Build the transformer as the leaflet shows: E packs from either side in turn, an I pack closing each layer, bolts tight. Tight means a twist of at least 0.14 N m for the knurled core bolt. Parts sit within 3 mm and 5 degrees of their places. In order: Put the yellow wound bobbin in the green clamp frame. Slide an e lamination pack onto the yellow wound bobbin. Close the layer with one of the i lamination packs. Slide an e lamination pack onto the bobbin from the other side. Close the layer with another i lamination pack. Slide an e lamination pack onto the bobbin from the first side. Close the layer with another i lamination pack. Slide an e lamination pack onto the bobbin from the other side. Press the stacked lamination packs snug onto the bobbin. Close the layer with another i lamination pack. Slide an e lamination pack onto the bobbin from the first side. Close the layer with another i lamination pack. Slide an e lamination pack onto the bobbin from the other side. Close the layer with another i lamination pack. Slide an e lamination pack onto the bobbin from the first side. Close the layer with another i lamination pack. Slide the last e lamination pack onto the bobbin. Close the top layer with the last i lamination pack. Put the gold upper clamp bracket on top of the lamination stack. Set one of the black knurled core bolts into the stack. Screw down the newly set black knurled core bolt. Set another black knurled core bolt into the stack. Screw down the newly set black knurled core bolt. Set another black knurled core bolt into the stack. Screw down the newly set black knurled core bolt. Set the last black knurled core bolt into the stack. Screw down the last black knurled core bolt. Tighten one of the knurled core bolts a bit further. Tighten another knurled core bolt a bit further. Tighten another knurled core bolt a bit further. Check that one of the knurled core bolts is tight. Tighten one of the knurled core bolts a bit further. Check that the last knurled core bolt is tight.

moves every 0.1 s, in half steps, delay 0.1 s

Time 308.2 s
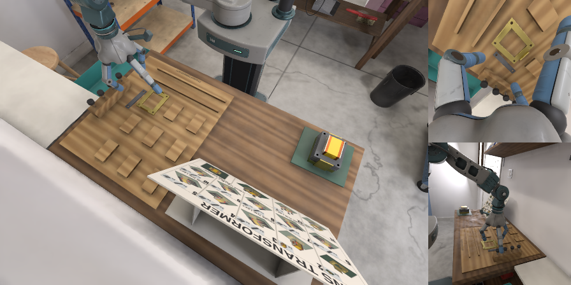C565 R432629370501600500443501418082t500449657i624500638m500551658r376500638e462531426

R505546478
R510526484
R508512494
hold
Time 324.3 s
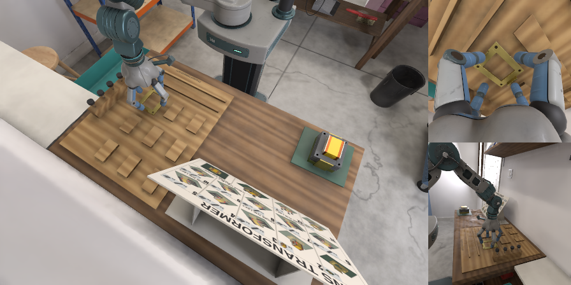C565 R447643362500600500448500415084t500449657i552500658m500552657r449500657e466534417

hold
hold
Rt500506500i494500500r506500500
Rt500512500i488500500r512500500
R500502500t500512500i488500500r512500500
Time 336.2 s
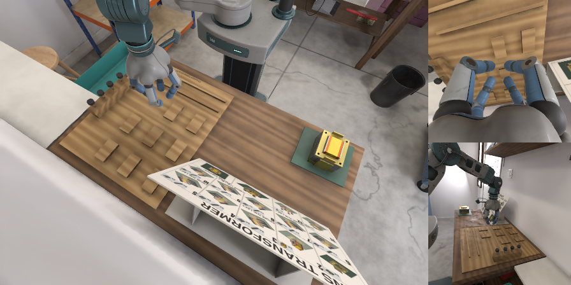C565 R459619346500600500503500400033t500474658i526500658m500526658r474500657e472529413

R383502530500486500500
R383504530498488501500e456518512
R383504530500488503500
R387506532501488502500
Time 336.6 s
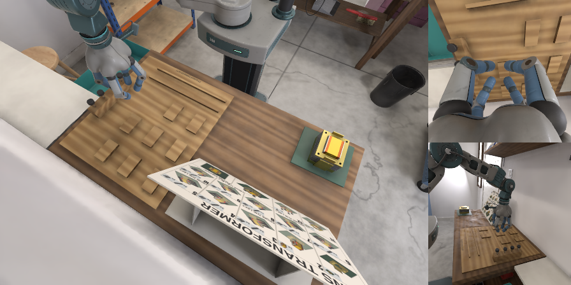C565 R434620353500600500513500401033t500474658i526500658m500526658r474500657e463532416

R393512527501488502500
R410522522498490501500
R430526518498492501500
R456524512500494503500
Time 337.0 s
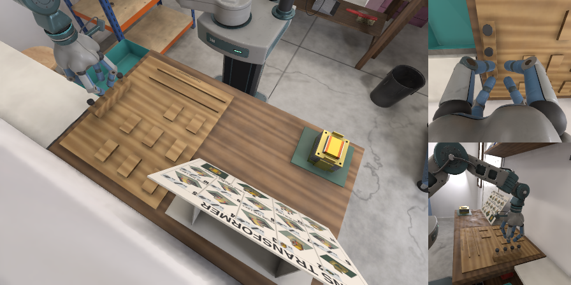C565 R412624359501600500522500402033t500474658i526500658m500526658r474500657e453536416

R478520505
R493510501
hold
R500500500500500500500
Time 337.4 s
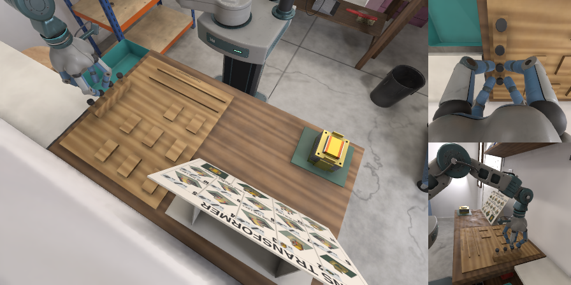C565 R408627360500600500524500403033t500474658i526500658m500526658r474500657e449539415

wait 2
R500506500
R500516500
R500524500
R500528500
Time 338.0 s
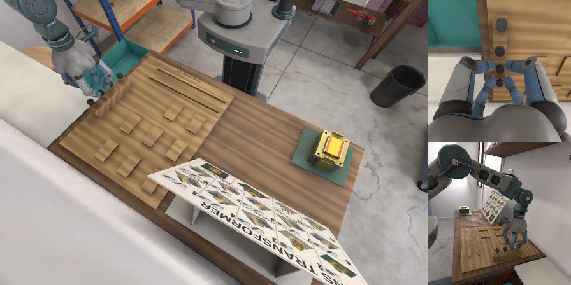C565 R408629360500600500524500403033t500474658i526500658m500526658r474500657e449539414

R500522500
R500514500
R500506500
hold
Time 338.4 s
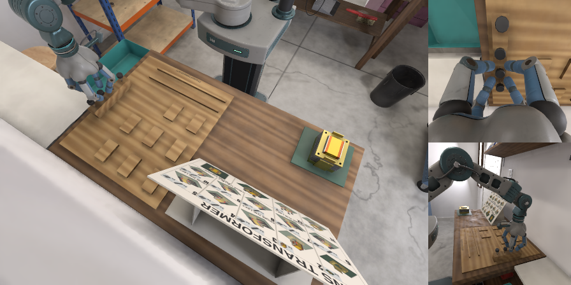C565 R408633360500600500524500403033t500474658i526500658m500526658r474500657e448541413

hold
Rt500505500i494500500m500494500r505500500
hold
Rt500506500i494500500m500494500r505500500
Rt500506500i494500500m500494500r505500500
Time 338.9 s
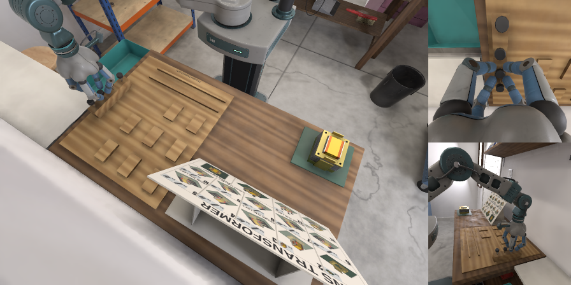C565 R408633360500600500524500403024t500478658i522500658m500522658r478500658e448541413

Rt500506500i494500500m500494500r505500500
Rt500503500i494500500m500496500r505500500
Rt500504498i494500497m500494497r505500498
Rt500510495i485500492m500484492r513500493
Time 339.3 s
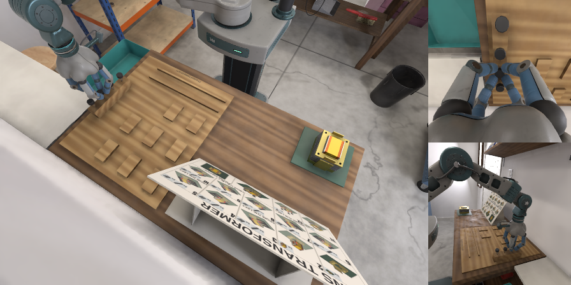C565 R408633360500600500524500403018t500482659i518500659m500519659r481500658e448541413

Rt500515491i477500486m500476486r522500487
Rt500517491i475500485m500474485r524500486
Rt500516491r523500486
Rm500475485
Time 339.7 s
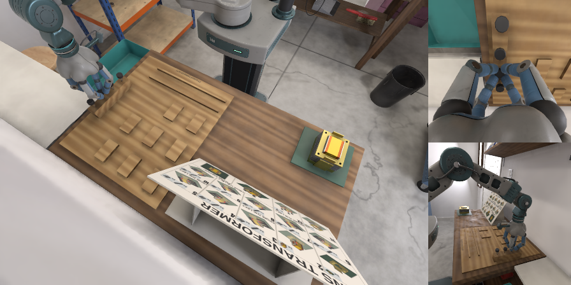C565 R408633360500600500524500403015t500483657i517500658m500518658r483500657e448541413

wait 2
R500492500
R500482500e502502506
R500466500
R506450501500498500500
R523442494500488500500
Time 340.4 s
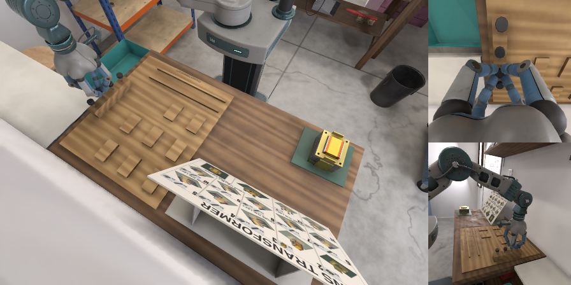C565 R408630360500600500524500403015t500483657i517500658m500517658r483500657e449540415

R547446488502476499500
R579458483502460499500
R602472477500448500500
R616482475500442500500
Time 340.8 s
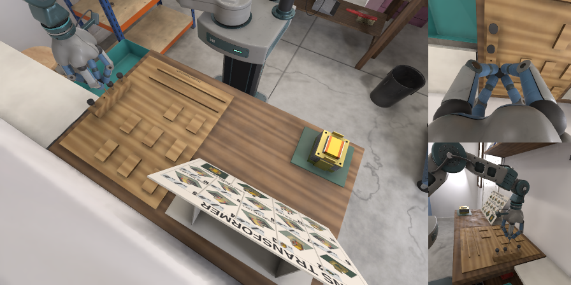C565 R418618358500600500541500409015t500483657i517500658m500518658r483500657e455534417

R619490473500438500500
R621494471502438499500
R622494473502438499500
R622494473502438499500
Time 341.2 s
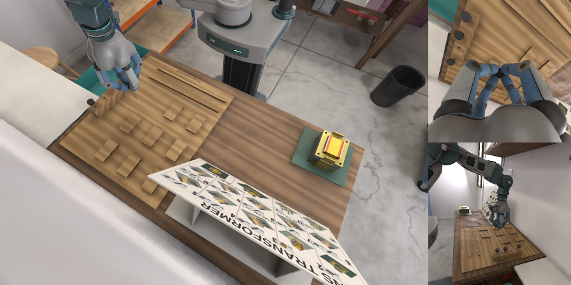C565 R443616352499600500577500436015t500483657i517500658m500518658r483500657e466529417

R622492473500438500500e542498489
R621492471500440500500e541502487
R621490471500440497500e536502478
R621490471500438497500e536500471
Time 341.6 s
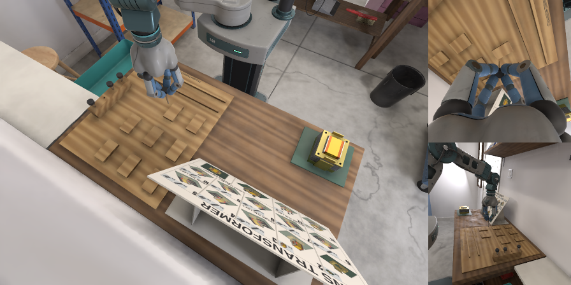C565 R470614346499600500597501477015t500484657i517500658m500518658r483500657e476528415

R621490471500438500500e540502473
R621488471500440500500
R622488473502440499500
R621490471502438499500t500515492
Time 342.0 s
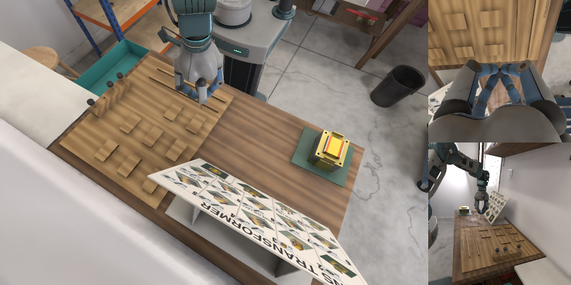C565 R496612340499600500597501523015t500484657i517500658m500518658r483500657e484528409

R621494471499438498500
R621496474499440498500
R621496474499440498500
R622496473500438500500e561524448
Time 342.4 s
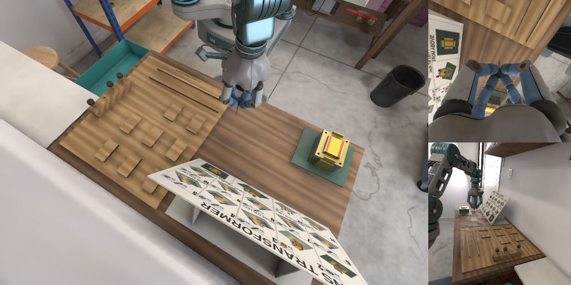C565 R523610334500600500577500564015t500483657i517500658m500518658r483500657e494530399

R619496473500438500500e562528450
R618494474499440498500e565526447
R618492474499440498500e571526445
R619490473499438498500e575532447
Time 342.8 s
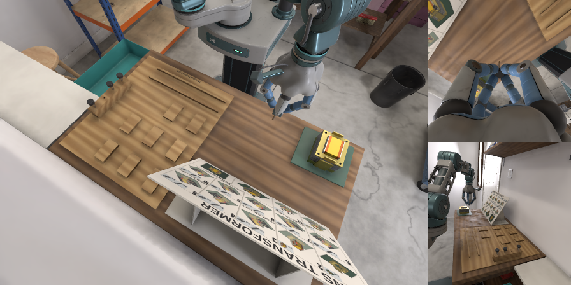C565 R549609328500600500539500592015t500483657i517500658m500518658r483500657e508535387

R621490471499438498500
R618490471499440498500t500514492i476501485m500474484
R618494471499440498500
R615498474499442498500e596522456
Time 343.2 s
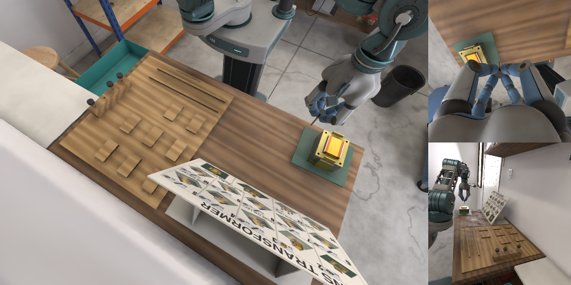C565 R575607322500600501494499600015t500483657i517500658m500517658r483500657e526542375

R608502477499444498500e596514463
R590514481499454498500e579508474
R567526487499468498500e559514483
R536532494497482500500e536520494
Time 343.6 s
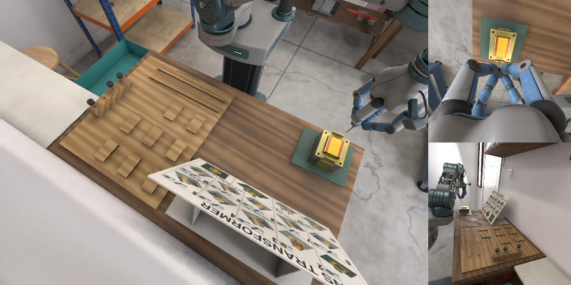C565 R598608317500600501455499589015t500483657i517500657m500517658r482500657e545546366

R516534497497492500500
R504530499
R502524499
hold
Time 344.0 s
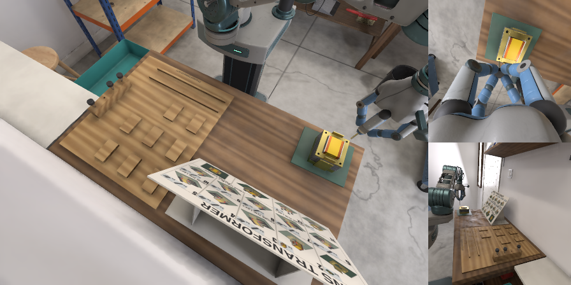C565 R603615316500600500447500585015t500483657i517500657m500517658r482500657e550550365

R498502501
hold
hold
R500500500
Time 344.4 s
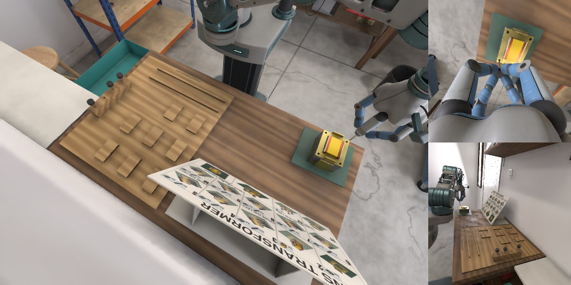C565 R603616316500600500447500585015t500483657i517500657m500517658r482500657e550550365

R500504503
R498510504
R500512503
R500510503
R500510503
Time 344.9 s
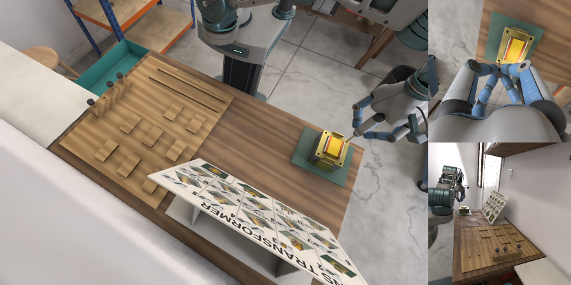C565 R603618317500600500447500585015t500483657i517500657m500517658r482500657e550550365

R498510501
R499508498
R500506497
R500504500
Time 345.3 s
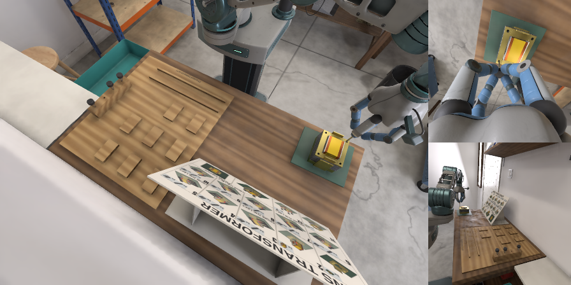C565 R603620317500600500447500585015t500483657i517500657m500517658r482500657e549551365

R501502502
R500502503
R498504501
R497504500t500514493
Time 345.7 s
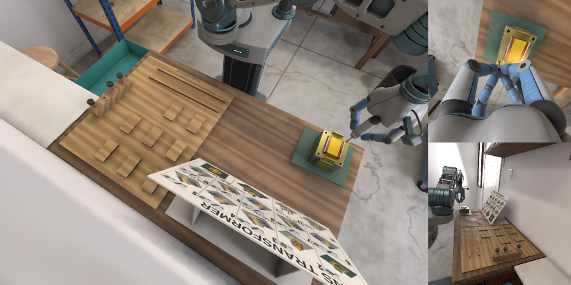C565 R603621317500600500447500585015t500483657i517500657m500517658r482500657e550551365

R499508498
R500510500
R500510500
R500514500
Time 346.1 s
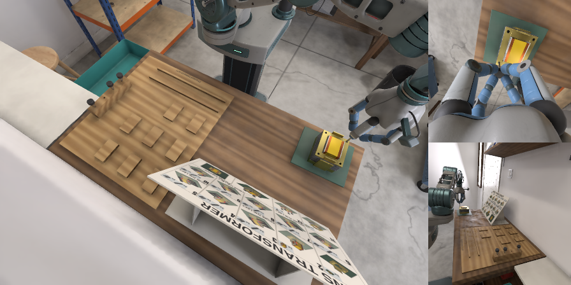C565 R603622317500600500447500585015t500483657i517500657m500517658r483500657e549551365

R500500500
Rt500512494i478500487
hold
hold
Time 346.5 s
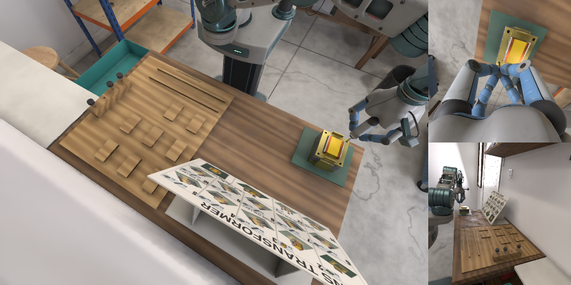C565 R603622317500600500447500585013t500484657i515500657m500516657r483500656e549551365

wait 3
R500502500
R500506500
hold
hold
R500508500
R500506500
R498504501
hold
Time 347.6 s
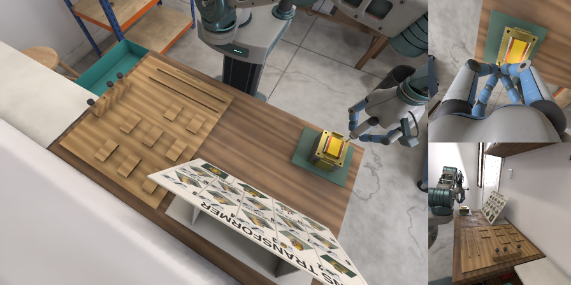C565 R603622317500600500447500585015t500483657i516500657m500517657r482500657e549551365

R499502498
R501500502
R503502503
R501500502
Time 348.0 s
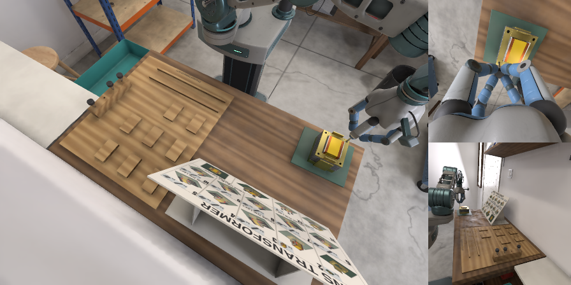C565 R603622317500600500447500585015t500483657i516500657m500517657r482500657e549551365

R502500499
R502502499
R502504499
R500506500
hold
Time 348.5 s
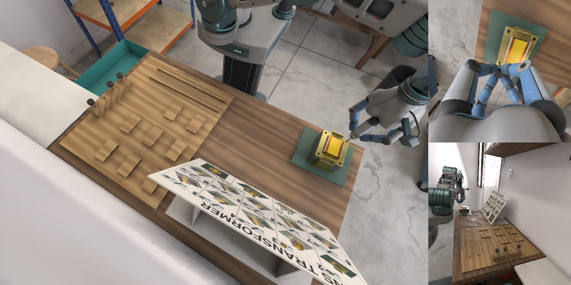C565 R603622317500600500447500585015t500483657i516500657m500517657r482500657e550551365

R499506498
R499504498
R497502497
Ri477499486m499475485r523499487
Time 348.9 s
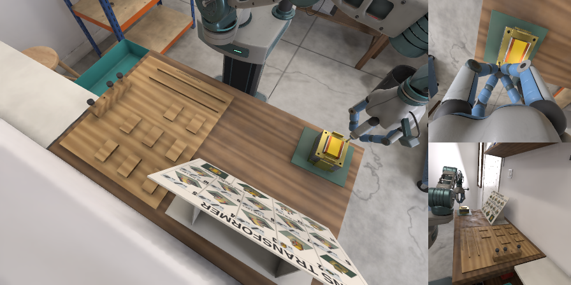C565 R603622317500600500447500585015t500483657i516500657m500517657r482500657e550551365

R499500498
R497500500
R497502500
R498504501t500514493i476499486m499475485r523499486
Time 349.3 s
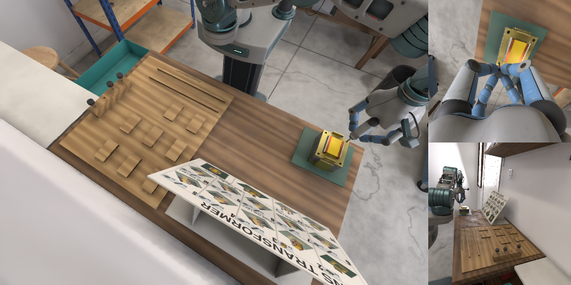C565 R603622316500600500447500585015t500483657i517500657m500517657r482500657e550551365

R500506500i476499486m499475485r523499486
R500506500i476499486m499475485r523499486
R500506500i476499486m499475485r523499486
R500508500i476499486m499475485r523499487
